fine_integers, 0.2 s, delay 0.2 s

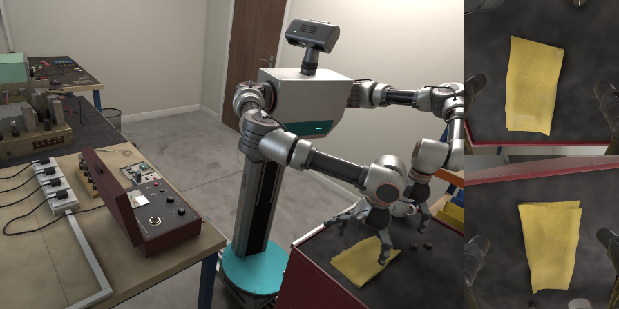R 654 -158 1096, 4 1 -100, -97 -25 -4, 109, tips 0 -64 145, 23 103 129, 0 63 147, -23 102 129. L 598 69 1096, 3 1 -100, 97 25 4, 109, tips 0 64 145, 23 -103 129, 0 -63 146, -23 -102 129. Base. Camera 1052 -792 1682, -78 39 -48, 39 92 11
65371,-15800,109586,-24604,19056,-344,10895,0,-6365,14522,2303,10265,12892,0,6300,14721,-2303,10244,12895,59766,6929,109632,19090,24718,480,10926,0,6426,14494,2303,-10268,12898,0,-6270,14630,-2303,-10249,12901,0,0,0

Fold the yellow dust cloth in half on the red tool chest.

66315,-14850,107291,-24884,19283,83,8502,0,-5164,14504,2303,10262,12896,0,5009,14684,-2303,10222,12932,60988,6617,107319,19274,24933,-82,8215,0,5140,14499,2303,-10333,12878,0,-4743,14628,-2303,-10245,12950,-19,-5,2
